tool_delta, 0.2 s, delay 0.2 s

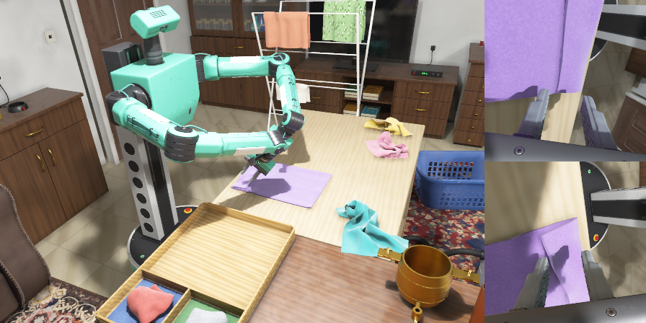R -31 824 1296, -51 82 27, -73 -57 38, 36. L 59 825 1479, -51 82 27, -73 -57 38, 37. Base. Camera 1668, -3 51 86, 100 7 0

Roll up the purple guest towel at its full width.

R500519478531500500500 L501519477532500500500 B500500500
